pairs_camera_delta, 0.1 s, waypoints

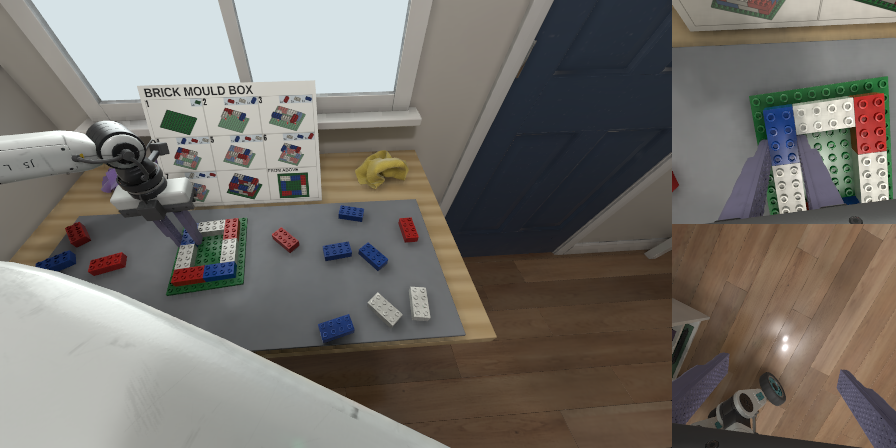R 539 318 271, 0 63 78, 39 72 -58, 128. L -350 36 613, 0 62 78, 98 -13 11, 30. Base. Head 22 51. Camera 531, 0 -63 -78

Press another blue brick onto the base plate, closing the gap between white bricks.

R: position x=-1 y=-2 z=+0 rotation rx=-0.3 ry=+0.4 rz=+0.3 | L: position x=-1 y=+1 z=+2 rotation rx=-0.7 ry=+0.1 rz=-0.5 grip=+15 | base forward=+0 left=+0 turn_left=+0.0 | head pan=-1.0 tilt=-0.2
